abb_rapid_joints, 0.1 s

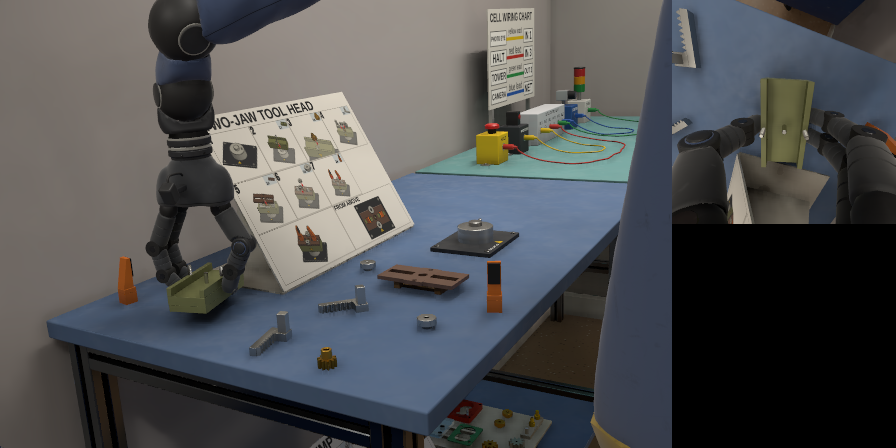R joints 111 -6 -119 78 -63 26 136, 789 226 911, 0 0 -100, 77 64 0, 52, tips 0 -37 176, 15 37 178, -15 37 178. Torso joints 632. Camera -172 577 1233, 83 -50 -25, -53 -85 -7
MoveAbsJ [110.9,-6.4,-118.9,78.4,-63.2,26.2,136.2], vmax, fine, tool0;
g_MoveTo 51.9;
Set_thumb [0.0,-37.2,176.1];
Set_index [15.2,37.2,177.9];
Set_middle [-15.2,37.2,177.9];
Set_torso [632.3];

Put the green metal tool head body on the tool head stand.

MoveAbsJ [113.0,-5.9,-118.1,79.8,-63.8,27.6,135.8], vmax, fine, tool0;
g_MoveTo 36.9;
Set_thumb [0.0,-12.7,168.3];
Set_index [15.2,17.4,173.0];
Set_middle [-15.2,17.4,173.0];
Set_torso [633.5];
